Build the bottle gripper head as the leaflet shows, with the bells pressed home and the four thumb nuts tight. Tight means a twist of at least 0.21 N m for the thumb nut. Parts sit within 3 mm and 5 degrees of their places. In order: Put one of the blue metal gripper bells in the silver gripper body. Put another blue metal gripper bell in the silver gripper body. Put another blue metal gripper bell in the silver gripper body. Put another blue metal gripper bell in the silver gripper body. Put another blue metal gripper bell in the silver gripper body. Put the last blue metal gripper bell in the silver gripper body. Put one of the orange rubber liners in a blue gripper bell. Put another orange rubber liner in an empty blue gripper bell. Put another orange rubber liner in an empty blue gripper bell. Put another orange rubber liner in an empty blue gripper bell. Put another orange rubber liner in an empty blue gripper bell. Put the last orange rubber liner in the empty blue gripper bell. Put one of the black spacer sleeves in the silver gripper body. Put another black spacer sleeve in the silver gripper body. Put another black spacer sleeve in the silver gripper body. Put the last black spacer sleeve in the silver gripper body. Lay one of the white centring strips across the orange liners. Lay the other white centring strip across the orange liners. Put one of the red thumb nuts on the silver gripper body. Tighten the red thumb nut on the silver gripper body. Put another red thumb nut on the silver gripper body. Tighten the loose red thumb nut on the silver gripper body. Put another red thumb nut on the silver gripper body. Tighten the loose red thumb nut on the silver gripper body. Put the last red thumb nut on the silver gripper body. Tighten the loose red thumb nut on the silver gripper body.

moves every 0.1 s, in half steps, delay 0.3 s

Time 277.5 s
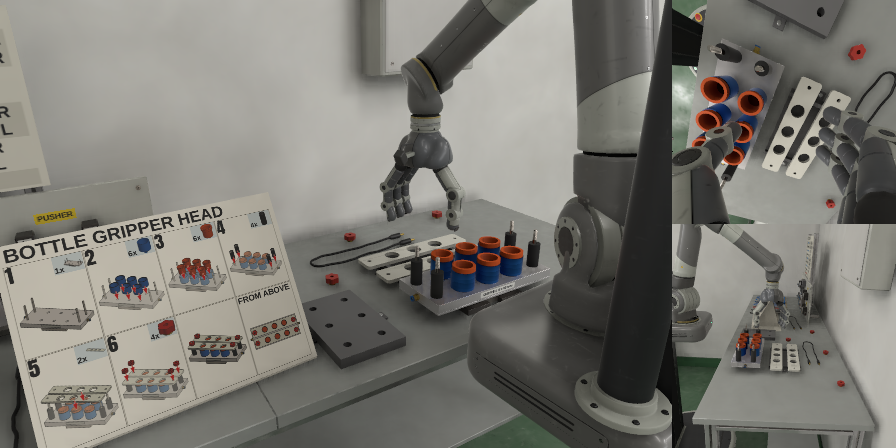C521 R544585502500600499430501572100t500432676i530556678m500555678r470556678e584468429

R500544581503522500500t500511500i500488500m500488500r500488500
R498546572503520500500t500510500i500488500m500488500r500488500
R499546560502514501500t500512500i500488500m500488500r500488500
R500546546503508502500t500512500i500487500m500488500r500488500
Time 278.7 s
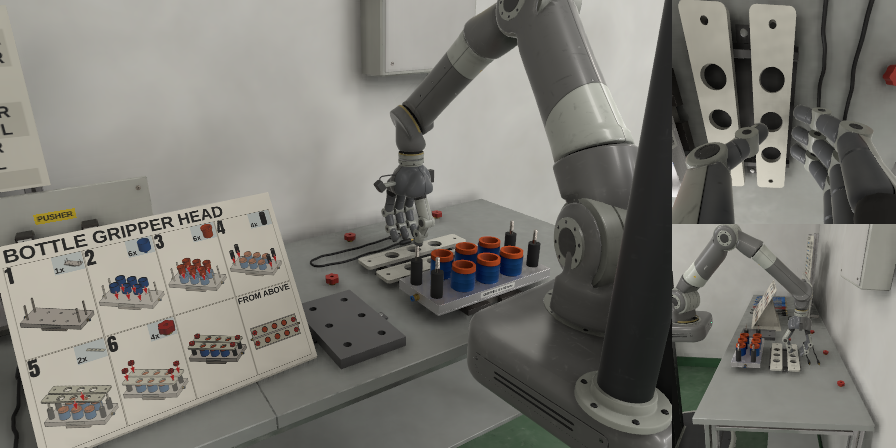C521 R544611535500600499455501589026t500470676i530520678m500519678r470520678e581487463

Rt500504499i500499499
Rt500506498i500498499m500498499r500498499
R498502499502500501500t500503500i500501500m500501500r500501500
R497506500503500502500t500502500i500500501m500499500r500499500
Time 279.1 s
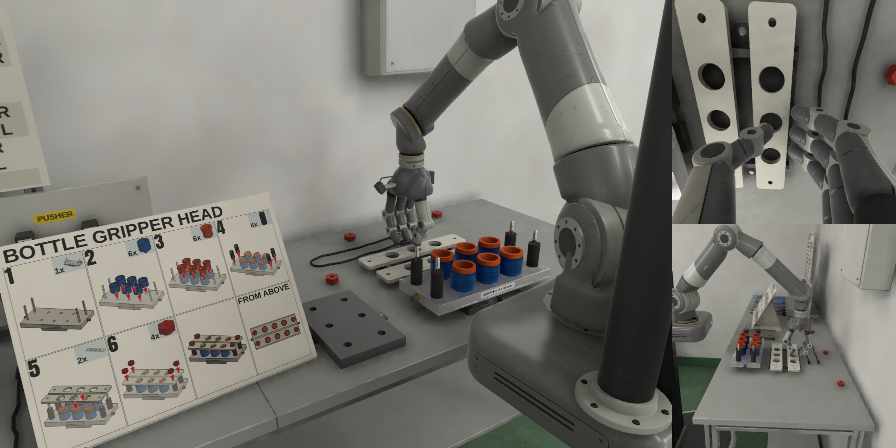C521 R544611535500600500454500589019t500475676i530518678m500518678r470518678e581487462

R496510502503500502500t500504499i500498499m500498499r500498499
R493514502506500502500t500507498i500496499m500496499r500496499
R493516502t500500501i500501500m500502500r500502500
R497512500502500501500i500503501m500503501r500503501
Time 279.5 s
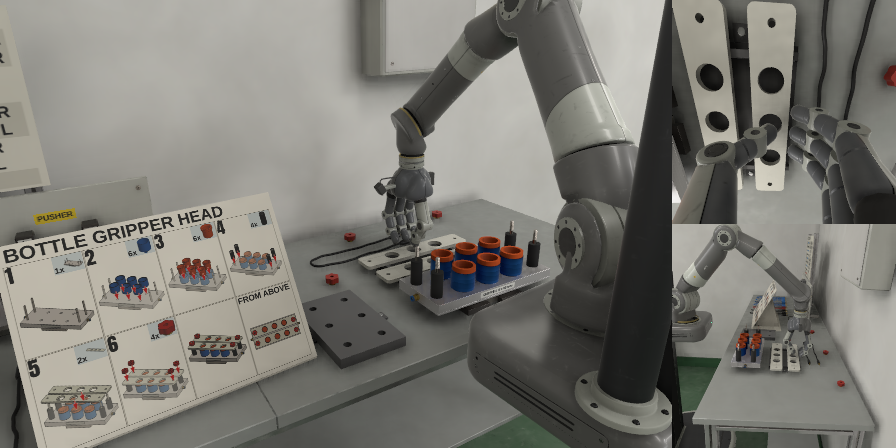C521 R543612535499600501454499589015t500479675i530518678m500517678r470517678e581487463

R500510500
R500508500
R500506500
hold
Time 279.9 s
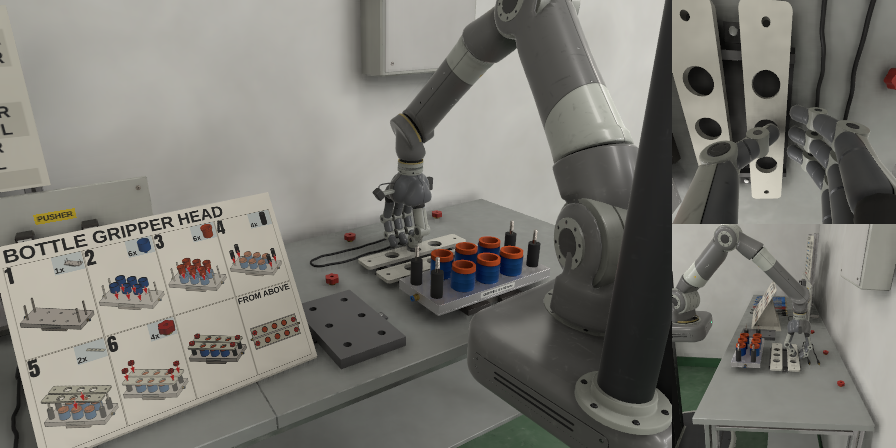C521 R542615536498600503455496589014t500480675i530517678m500518678r470518678e580487463

hold
hold
R500502500
R500506500
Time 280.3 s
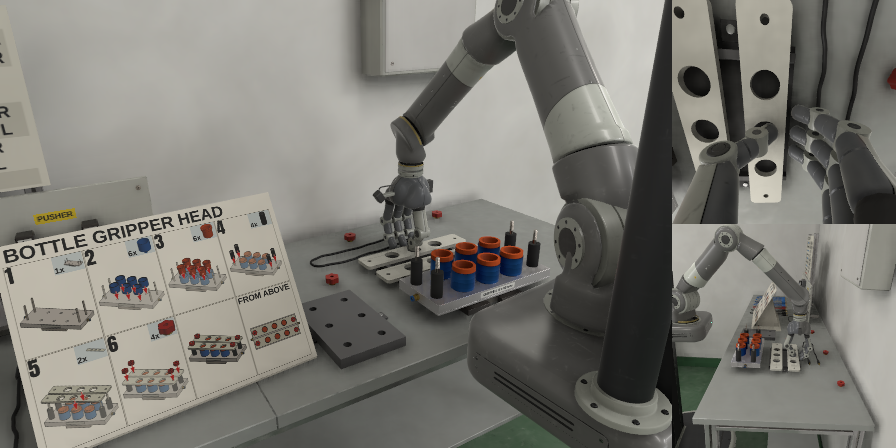C521 R542617536498600503455496589015t500480676i530518678m500518678r470518678e580488464

R501508498
R501508498
R501508498
R503506500
hold
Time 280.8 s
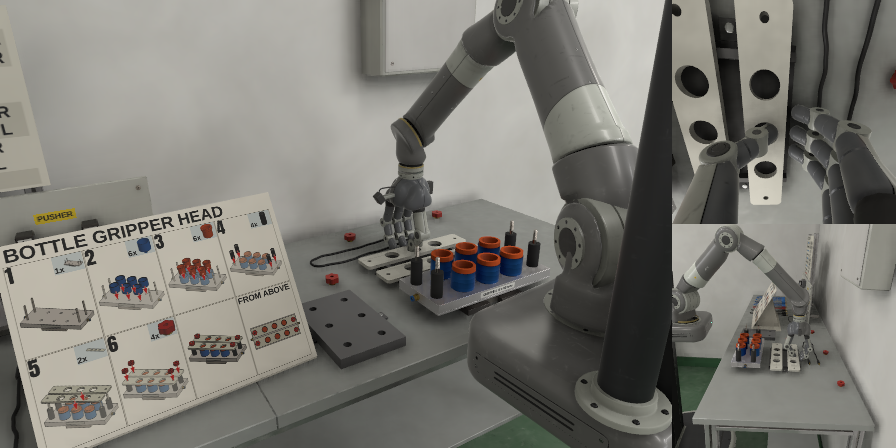C521 R542618536498600503455496589015t500480676i530518678m500518678r470518678e580488464

hold
Rt500504500i500495500m500495500r500495500
hold
Ri500495500m500495500r500495500
Rt500504501i500495500m500495500r500495500
Rt500499501i500495500m500498500r500499500
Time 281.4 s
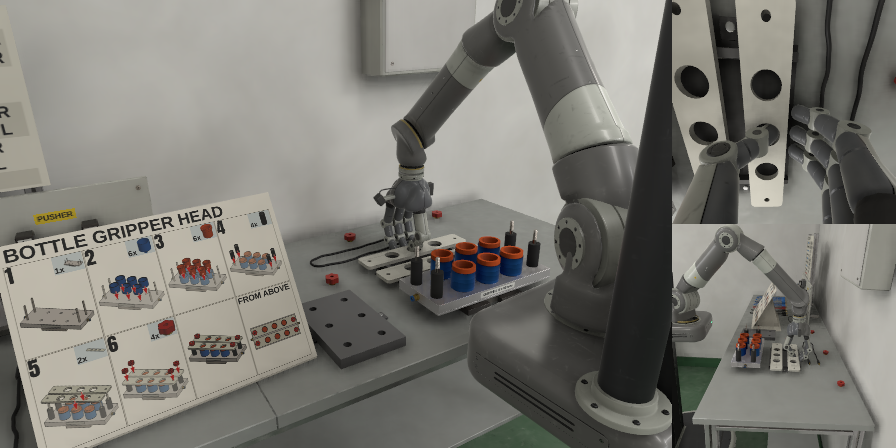C521 R543618535498600503455496589009t500482675i530515678m500515678r470515678e580488464

Rt500502499i500498499m500498499r500498499
Rt500509495i500496497m500495497r500495497
R500506500t500517492i500493496m500492496r500492496
Rt500518492i500492496m500491496r500491496
hold
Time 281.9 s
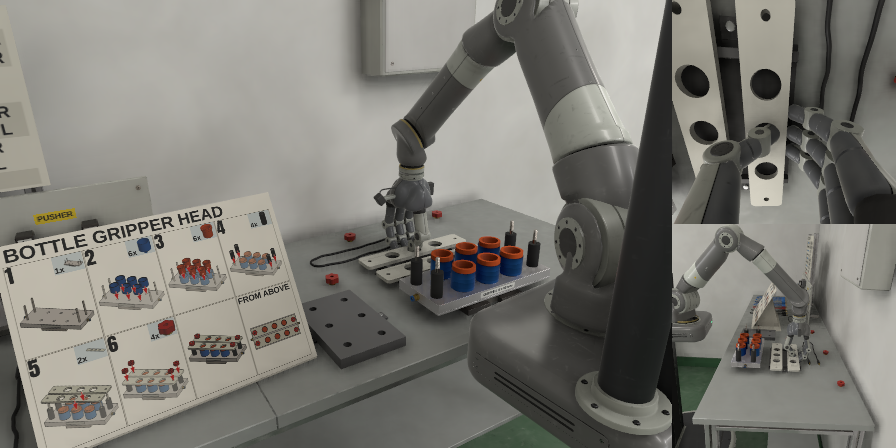C521 R543618535498600503455496589006t500483676i530512678m500513678r470513678e580488464

Rt500516493i500492497r500492497
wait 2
R499500502
R499496502
R499490502
R502484501
R502484501
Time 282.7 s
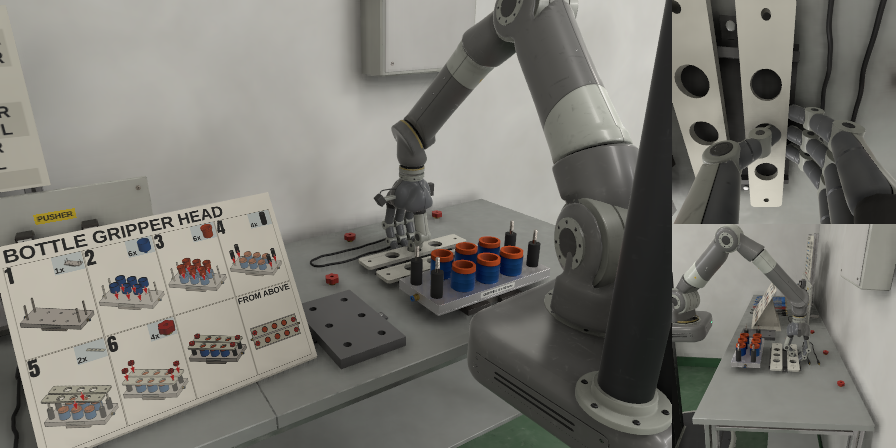C521 R543618535498600503455496589004t500485674i530512677m500512677r470512677e580488464

R500488503
hold
R500498500
hold
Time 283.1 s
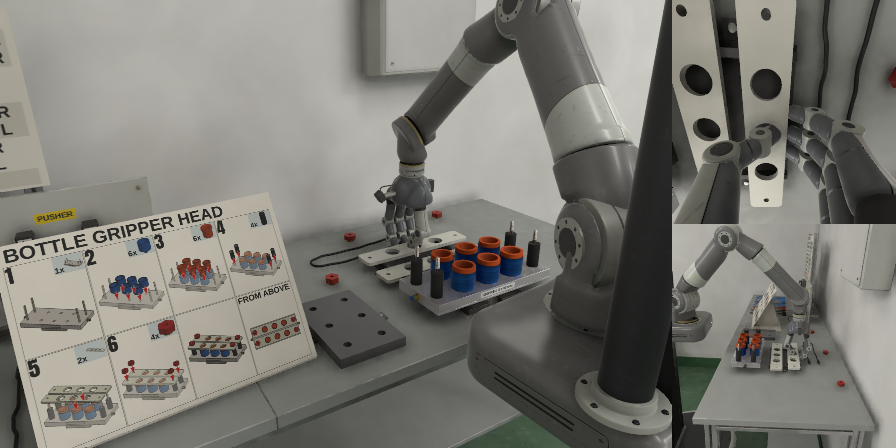C521 R543616536498600504455496589004t500485674i530512677m500512677r470512677e581487463

hold
R500494500
R501488498
R504476495
R505464491
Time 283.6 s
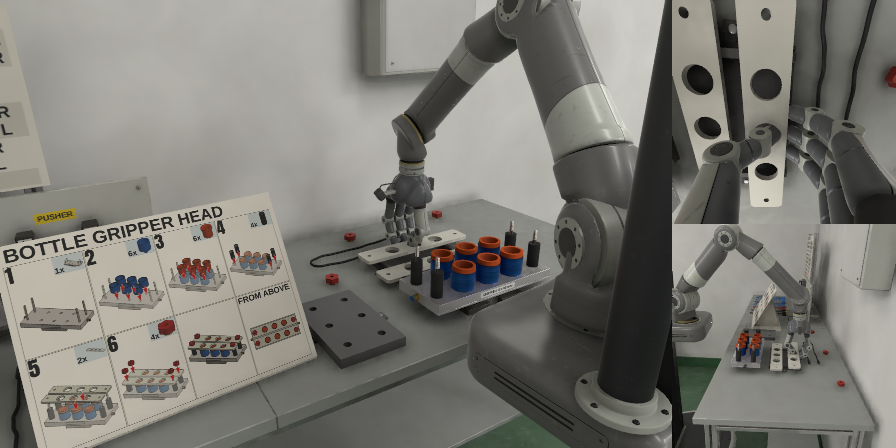C521 R543615536498600503455496589004t500485674i530512677m500512677r470512677e581487463

R508452483
R512446474
R516442469
R520442465
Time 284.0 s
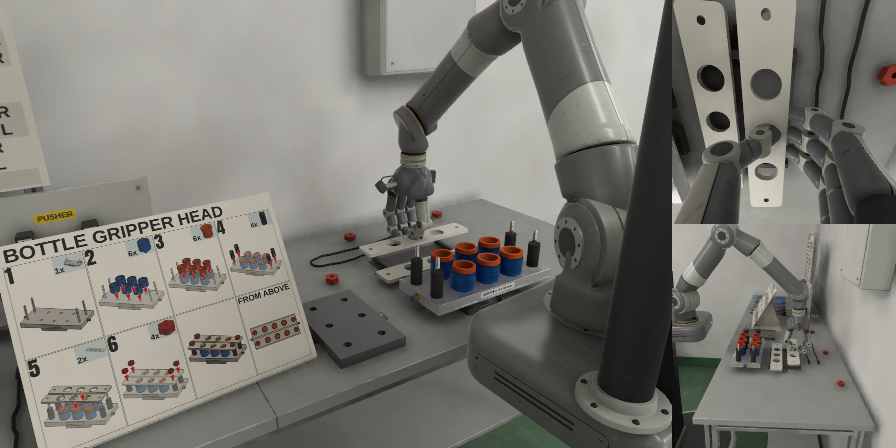C521 R544608534498600504455496589004t500485674i530512677m500512677r470512677e582483458

R520444458
R522446452
R526454444
R529464439
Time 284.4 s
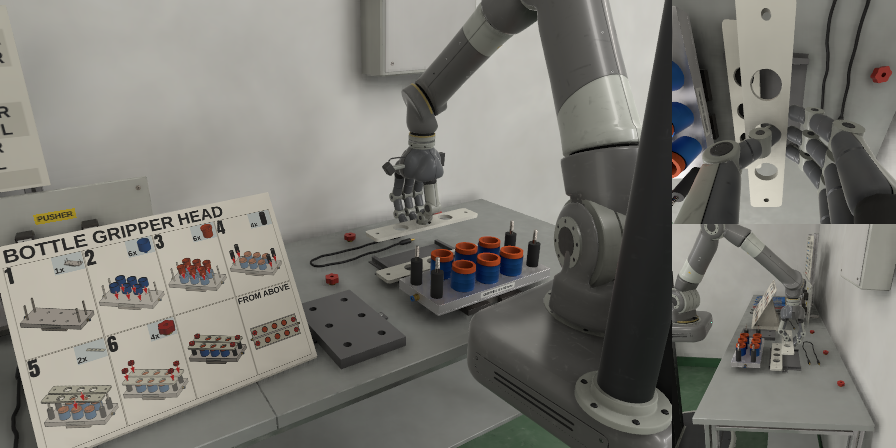C521 R548595526498600504455495589004t500485674i530512677m500512677r470512677e585475446

R531468438496500499500
R533470437
R535476436
R536480434
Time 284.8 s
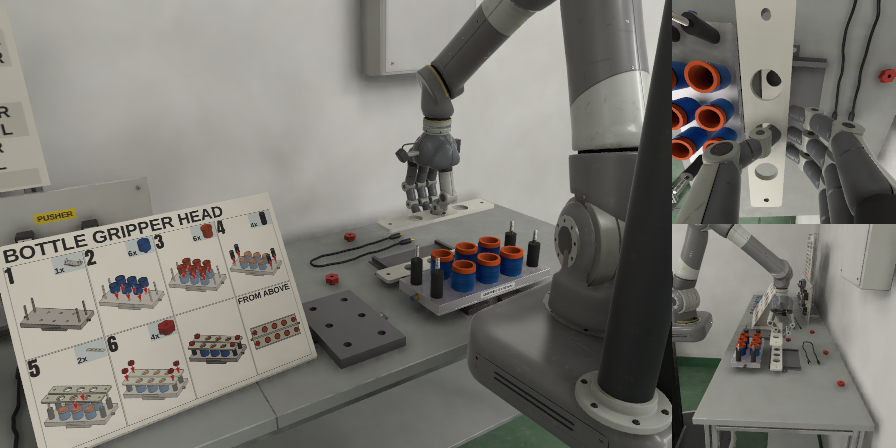C521 R554586513498600504455496589004t500485674i530512677m500512677r470512677e587468430

R534490433
R534500433
R535504436
R531504443
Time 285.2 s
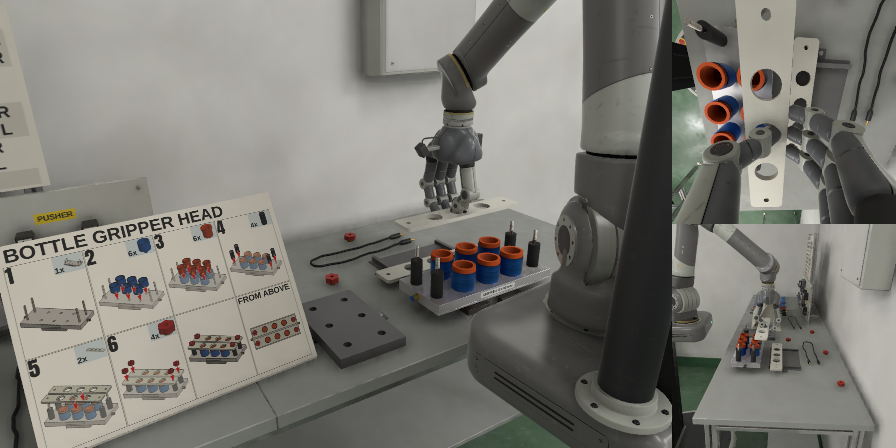C521 R562582498498600503455496589004t500485674i530512677m500512677r470512677e587465413

R525506451
R521510460
R515512471
R509514479
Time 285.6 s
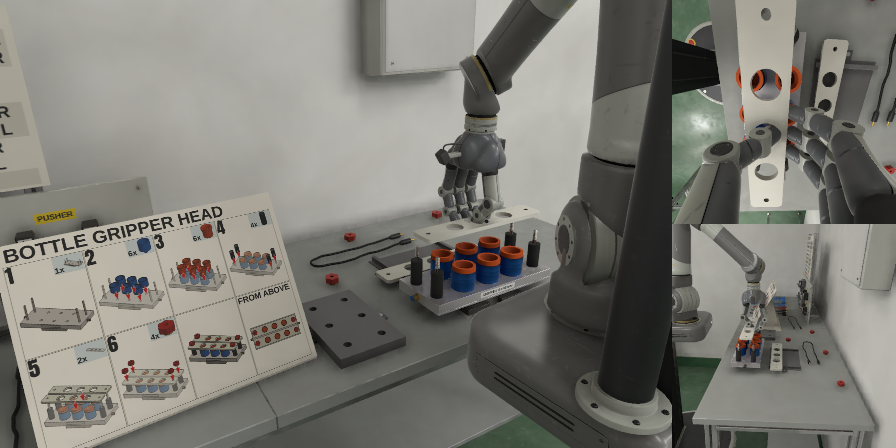C521 R569584486498600503455496589004t500485674i530512677m500512677r470512677e586464400

R504512485
R503512490498498499500
R502510497
R500508500
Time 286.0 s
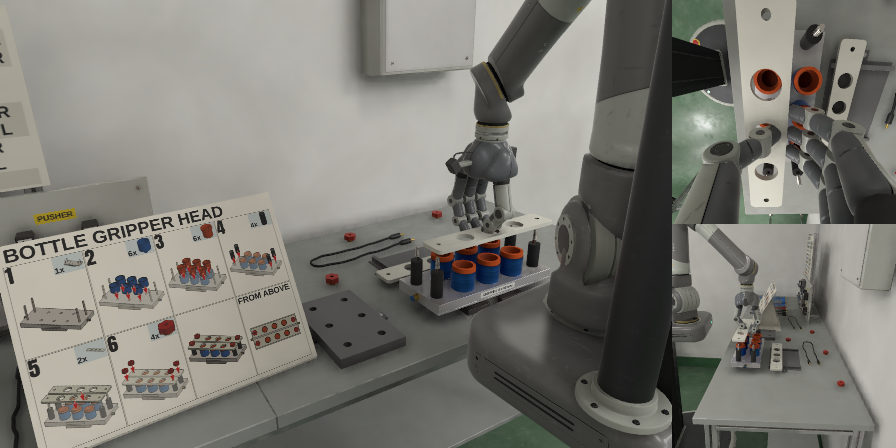C521 R571587480498600503455497589004t500485674i530512677m500512677r470512677e586464397

R500506500
hold
hold
R500500500
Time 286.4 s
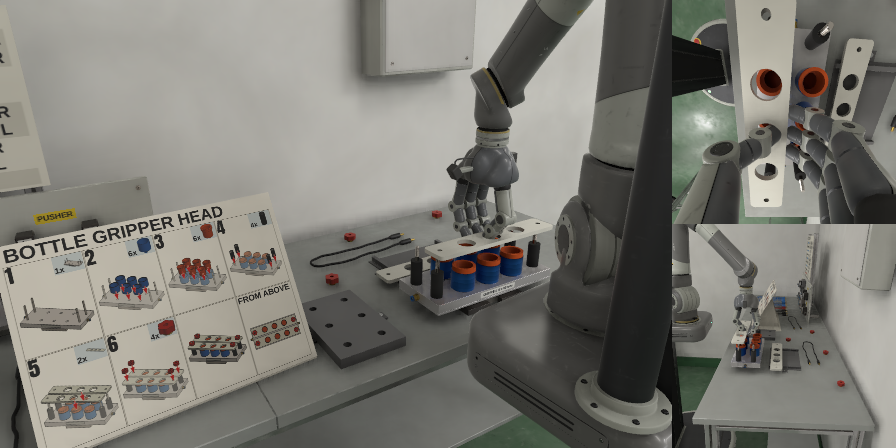C521 R571589480498600502454497589004t500485674i530512677m500512677r470512677e586464398

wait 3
R499500502
R498500503
R498502503500502500500
hold
R500500500500500500500
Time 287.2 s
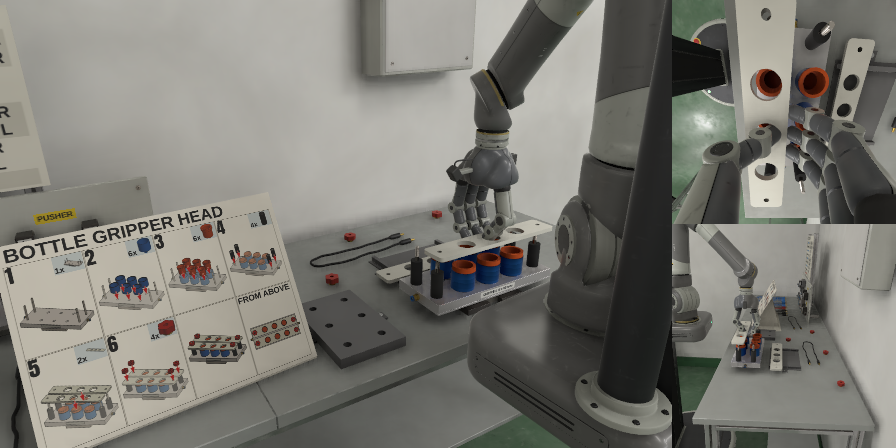C521 R571589480498600502454497589004t500485674i530512677m500512677r470512677e586464399

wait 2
R500500500
R500502500
R500504500
R498506499
R498506499
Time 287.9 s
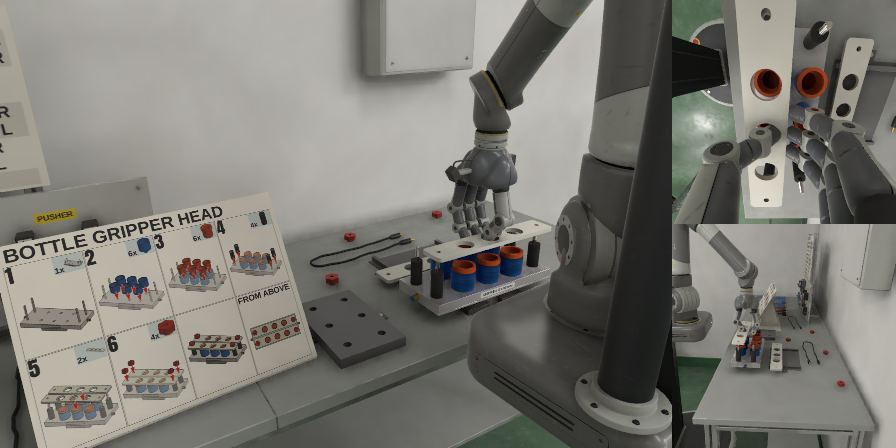C521 R571590481498600502454497589004t500485674i530512677m500512677r470512677e586464399

R500504500
R502504501
hold
hold
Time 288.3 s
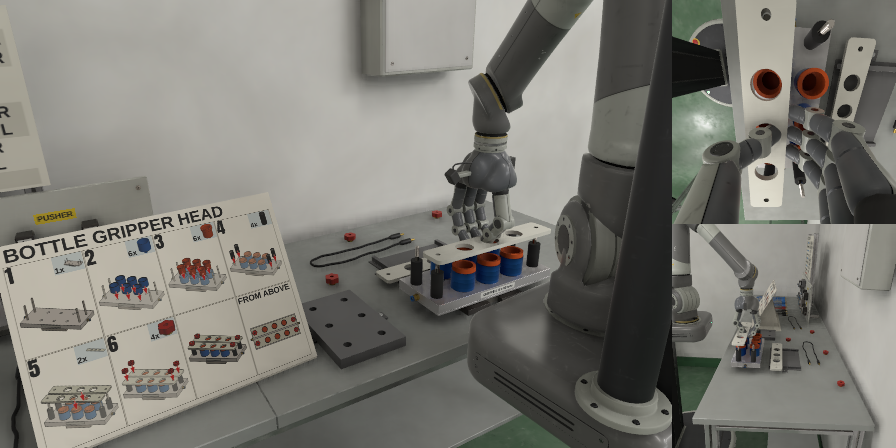C521 R571591480498600502454497589004t500485674i530512677m500512677r470512677e586464400

hold
R500502500
R500506500
R500510500
R501512498
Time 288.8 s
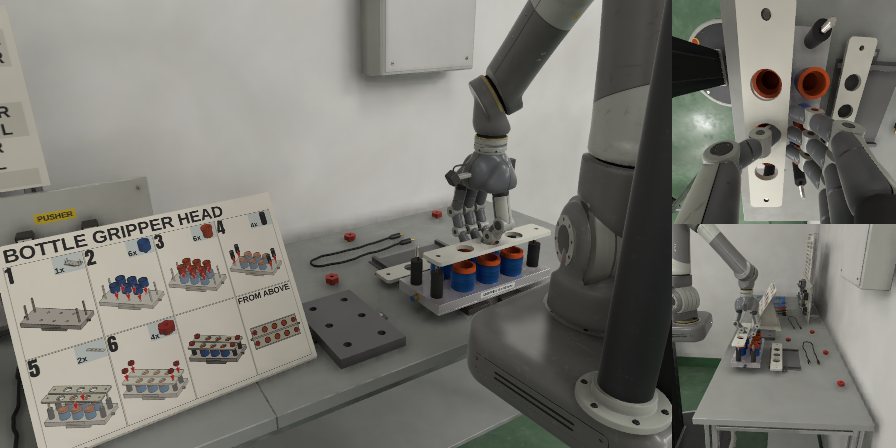C521 R571592481498600502454497589004t500485674i530512677m500512677r470512677e586464401

R500512500
R499510502
R498508499
R498506499
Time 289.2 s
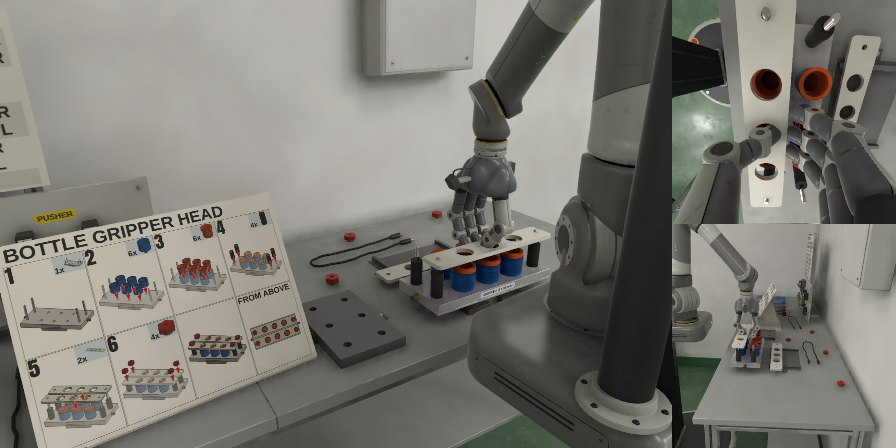C521 R571594480498600502454497589004t500485674i530512677m500512677r470512677e587464403

R498506499
R500504500
R500502500
hold
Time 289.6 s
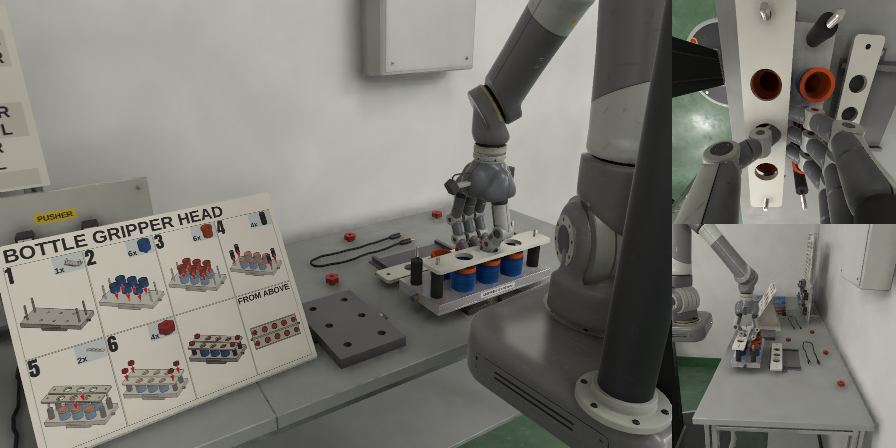C521 R571596480498600502454497589004t500485674i530512677m500512677r470512677e587464404

hold
Rt500515494m500493497r500493498
Rt500507498i500496499m500497499r500497499
Rt500499500i500501500m500501500r500500499
Rt500498500i500502500m500502500r500502500
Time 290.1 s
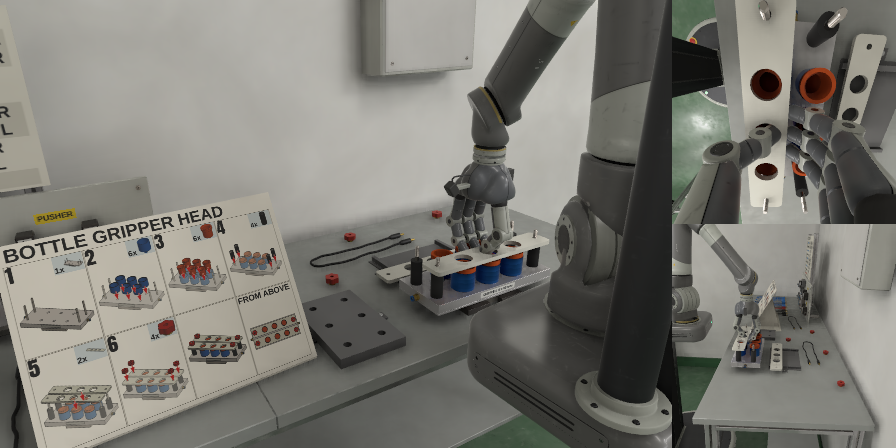C521 R571596480498600502454497589004t500485675i530512677m500512677r470512678e587464404

Rt500498499i500503500m500503500r500503500
hold
hold
Rm500503501
